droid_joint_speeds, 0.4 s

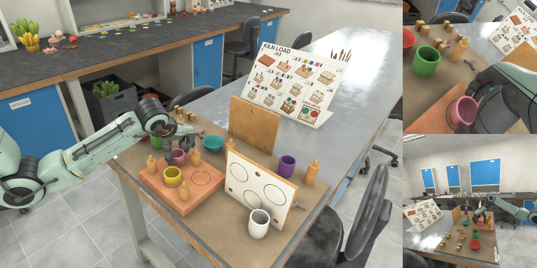R joints 17 5 110 21 -84 -33, 568 -56 76, -1 0 -100, 94 35 -1, 61, tips 19 15 149, 31 96 150, 8 96 150, -13 48 80. Torso joints 753. Base. Camera 215 -606 645, 51 61 -60, 77 -64 0

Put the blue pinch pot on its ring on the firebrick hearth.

[-0.02, 0.14, 0.16, -0.17, -0.20, 0.29, 0.46, 0.000, 0.000, 0.000, 0.000, 0.000, 0.000, 0.000, 0.003, 0.000, 0.000, 0.000, 0.000, 0.000, 0.000, 0.000, 0.000]
